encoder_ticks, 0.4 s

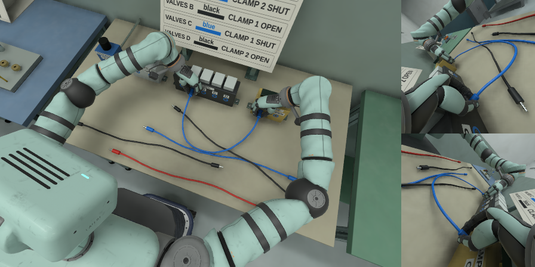R joints 89 69 -61 61 160 -106 -43, 607 -309 45, -1 1 -100, -2 100 1, 7, tips 15 29 104, 18 49 105, 8 49 105. L joints 100 28 -56 56 130 -89 -19, 614 -44 45, -1 0 -100, 3 100 0, 7, tips 17 -31 104, 17 -51 105, 4 -50 105. Torso joints 129. Base. Camera 228 -218 687, 35 12 -93, 33 -94 0
3065,2828,1356,2746,3864,838,1560,7,15,29,104,18,49,105,8,49,105,3184,2362,1413,2691,3527,1032,1836,7,17,-31,104,17,-51,105,4,-50,105,129,0,0,2048

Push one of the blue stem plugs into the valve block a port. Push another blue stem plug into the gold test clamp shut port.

3051,2822,1393,2746,3849,823,1577,0,16,29,104,18,48,105,8,48,105,3185,2366,1413,2694,3522,1035,1840,0,17,-31,104,17,-50,105,4,-49,105,128,0,0,2048
